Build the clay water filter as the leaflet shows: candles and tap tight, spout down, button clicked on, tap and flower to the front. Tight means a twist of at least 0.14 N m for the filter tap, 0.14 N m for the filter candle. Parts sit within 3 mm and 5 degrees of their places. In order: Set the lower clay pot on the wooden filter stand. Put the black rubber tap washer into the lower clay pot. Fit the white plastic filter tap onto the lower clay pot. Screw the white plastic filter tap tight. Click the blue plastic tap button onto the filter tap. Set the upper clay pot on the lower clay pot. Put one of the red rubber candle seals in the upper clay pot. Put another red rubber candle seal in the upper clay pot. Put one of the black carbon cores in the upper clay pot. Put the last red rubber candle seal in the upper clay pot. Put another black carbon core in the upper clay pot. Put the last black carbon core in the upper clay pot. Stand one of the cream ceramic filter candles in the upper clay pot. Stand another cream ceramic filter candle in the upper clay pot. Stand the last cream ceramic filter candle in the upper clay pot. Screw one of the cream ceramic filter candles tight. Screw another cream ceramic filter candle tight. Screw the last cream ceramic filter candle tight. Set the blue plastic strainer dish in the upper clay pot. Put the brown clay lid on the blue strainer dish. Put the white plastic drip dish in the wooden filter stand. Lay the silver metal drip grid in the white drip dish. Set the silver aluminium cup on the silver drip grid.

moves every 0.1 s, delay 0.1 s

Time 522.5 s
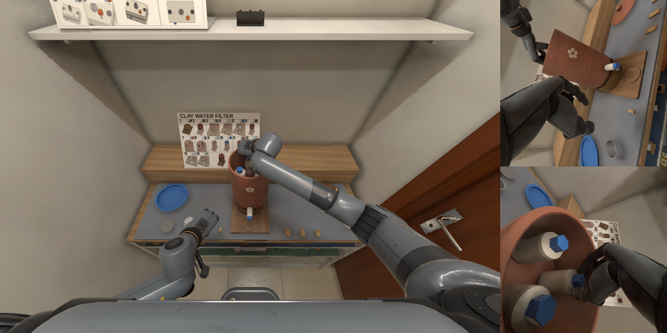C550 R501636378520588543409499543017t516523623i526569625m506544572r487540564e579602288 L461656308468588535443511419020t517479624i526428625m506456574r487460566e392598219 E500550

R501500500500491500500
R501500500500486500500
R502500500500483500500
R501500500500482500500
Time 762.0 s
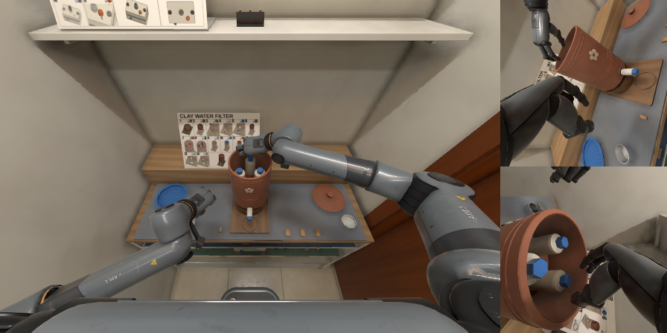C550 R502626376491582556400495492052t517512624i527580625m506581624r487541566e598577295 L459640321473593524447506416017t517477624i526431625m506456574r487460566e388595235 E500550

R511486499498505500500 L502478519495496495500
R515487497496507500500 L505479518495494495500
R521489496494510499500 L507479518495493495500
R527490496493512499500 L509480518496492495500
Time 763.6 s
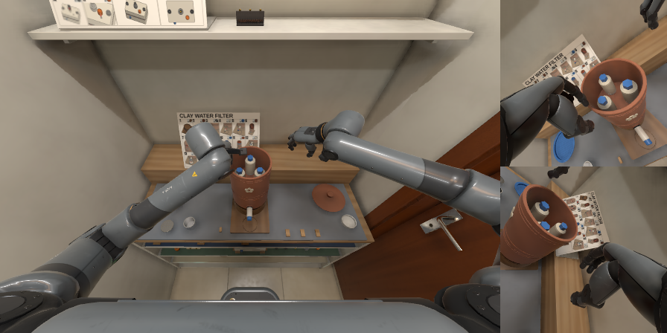C550 R556617367517597518427500569052t517512624i527581625m506581624r487541566e622564270 L484616348505600493507493400017t517477624i526431625m506456574r487460566e418606277 E500550

R540507494496516503500 L523502509499485493500
R539508495497515504500 L524504509499484493500
R537510497497515504500 L523506509499484494500
R536510499497514503500 L523506509500485494500
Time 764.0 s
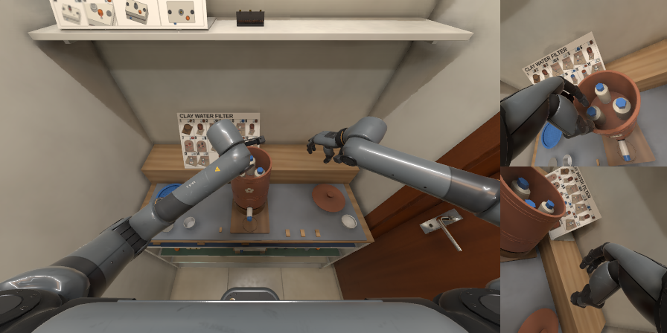C550 R573621364515599509446500584052t517512624i527581625m506581624r487541566e626561263 L495618353517598493529488405017t517477624i526431625m506456574r487460566e430608281 E500550

R535511500498513503500 L522508509501485494500
R532510500498512504500 L520510508501485495500
R528509500498511503500 L518510506501486495500
R522507500499509502500 L515510505501489496500e509498504
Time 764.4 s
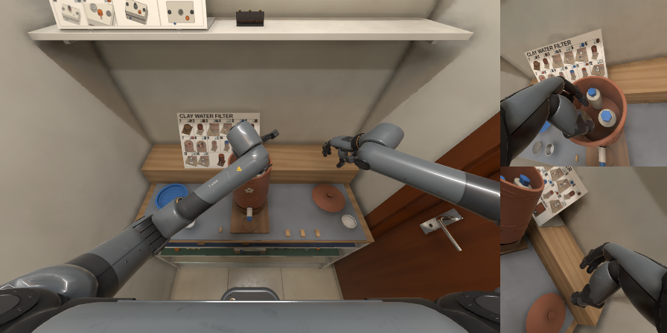C550 R588625364510599503464501593052t517512624i527581625m506581624r487541566e627560259 L505621357526596499549485414017t517477624i526431625m506456574r487460566e440609281 E500550

R516505500500506502500 L511512504501492497500e500495507
R510503500500504501500 L506513502501494498500e499498503
R504501500 L504513500500496499500
L503512499
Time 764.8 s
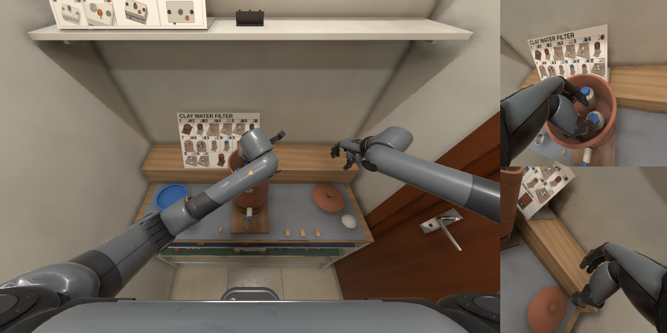C550 R594628364508600501472501596052t517512624i527581625m506581624r487541566e627560257 L509626359530595503559484421017t517477624i526431625m506456574r487460566e441608283 E500550

L502510499500499500500
L500506499
L500504500
hold
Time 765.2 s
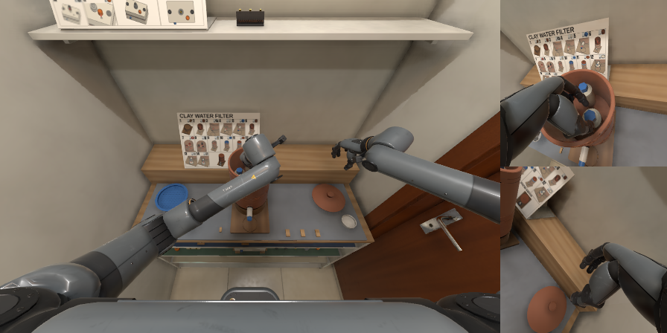C550 R594628364508600501472501596052t517512624i527581625m506581624r487541566e627560258 L510630359530595504560484421017t517477624i526431625m506456574r487460566e441609282 E500550

hold
hold
L500503499
L500507499
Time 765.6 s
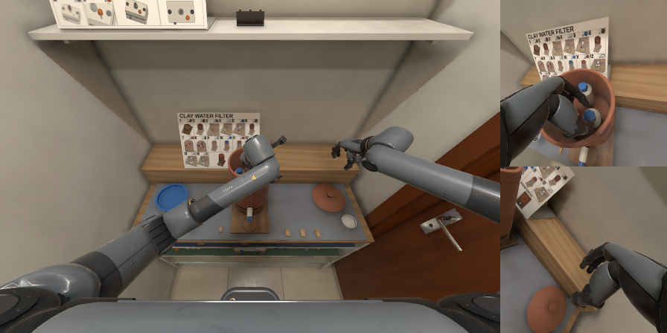C550 R594628364508600501472501596052t517512624i527581625m506581624r487541566e628560257 L510631359530595503560484421017t517477624i526431625m506456574r487460566e441609282 E500550

L500508500
L500508500
L499507500
L499505500
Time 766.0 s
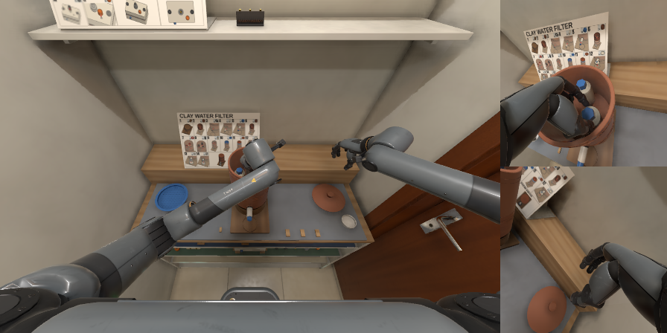C550 R594628364508600501472501596052t517512624i527581625m506581624r487541566e627560258 L510634359530595503560484421017t517477624i526431625m506456574r487460566e441610281 E500550

hold
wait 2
Lt500495500i499506500
hold
Lt500495500i499506500
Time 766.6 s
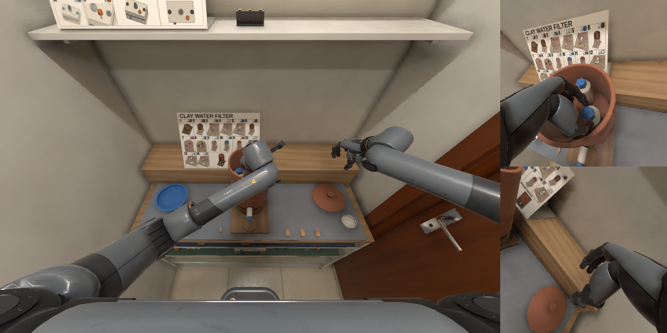C550 R594628364508600501472501596052t517512624i527581625m506581624r487541566e627560258 L510635359530595503560484421014t517475624i525433625m506456574r487460566e441610281 E500550

L500500500t500501500i499507500
Li499507499
Li499509499
Li499510499
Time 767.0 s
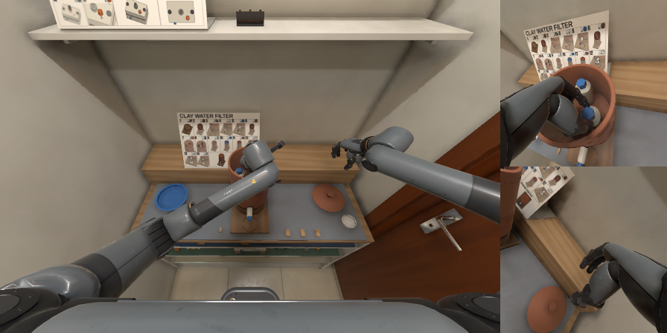C550 R594627364508600501472501596052t517512624i527581625m506581624r487541566e628560258 L510635359530595504560484422013t517476624i525437626m506456574r487460566e441610281 E500550

Lt500499500
L501501498500502499500t500496499i499507498
L501501499500507499500t501490498i499511496m500500499
L501501499499512500500t502485497i499516494m500500497r500500497
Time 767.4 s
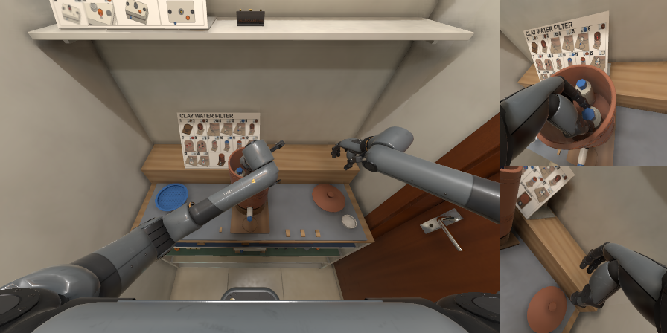C550 R594628364508600501472501596052t517512624i527581625m506581624r487541566e628560257 L510635359531595504558484420012t516477624i525439627m506456574r487460566e440610280 E500550

L501501500499516500500t502482496i499520492
L501501500500519500500t502483496m500500497r500500497e484495503
L501501500500519500500t502483496i498520492m500500497r500500497
L501501500499519500500m500500497r500500497
